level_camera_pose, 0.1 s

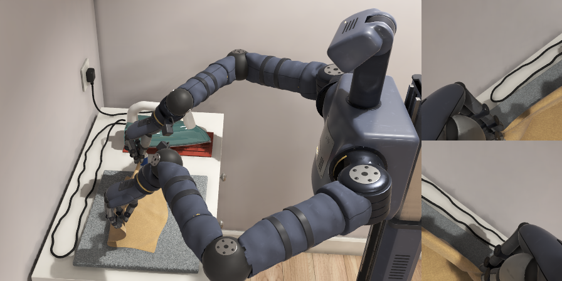R -184 969 1271, -8 100 0, -99 -8 6, 0, tips 14 39 126, 23 48 125, 4 50 126, -12 47 122, -27 49 109. L -199 970 1029, -8 100 0, 100 8 -6, 0, tips 15 -37 125, 22 -49 125, 3 -48 125, -12 -46 122, -28 -49 109. Camera 1889, 1 58 82, 100 -3 0
R454742568492600500401492506000t500500500i500500500m500500500r500500500l500500500 L450742507492600500600508494000t500500500i500500500m500500500r500500500l500500500

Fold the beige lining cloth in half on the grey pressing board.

R463747567498600500400498506000t503520494i498493497m501495498l500501500 L459747507498600500600502494001t501485495i499507497m501503499
